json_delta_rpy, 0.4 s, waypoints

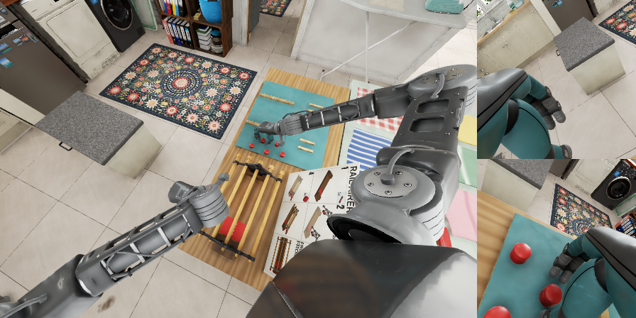R 397 -452 890, 0 0 -100, 100 7 0, 42, tips 15 18 124, 23 75 125, 6 76 125, -10 40 65. L 406 -19 1036, 8 3 -100, -94 -33 -9, 28, tips 15 -25 124, 24 -68 125, 6 -68 125, -10 -40 66. Base. Camera 200 -45 1590, 28 -31 -91, -74 -67 0

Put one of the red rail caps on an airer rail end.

{"right": {"position": {"x": 0.0, "y": 0.2, "z": 8.5}, "thumb": {"thumb_x": 0.0, "thumb_y": 0.2, "thumb_z": 0.0}, "index": {"index_x": 0.0, "index_y": 0.7, "index_z": 0.0}, "middle": {"middle_x": -0.1, "middle_y": 0.3, "middle_z": -0.1}, "ring": {"ring_x": 0.0, "ring_y": 0.0, "ring_z": 1.4}}, "left": {"rotation": {"roll": -0.1, "pitch": 0.0, "yaw": -0.1}, "thumb": {"thumb_x": 0.1, "thumb_y": 0.1, "thumb_z": 0.0}, "index": {"index_x": 0.0, "index_y": -0.1, "index_z": 0.0}, "middle": {"middle_x": 0.0, "middle_y": -0.1, "middle_z": 0.0}, "ring": {"ring_x": 0.0, "ring_y": -0.5, "ring_z": -0.6}}, "base": {"forward": -0.1, "left": 0.0, "turn_left": 0.0}}
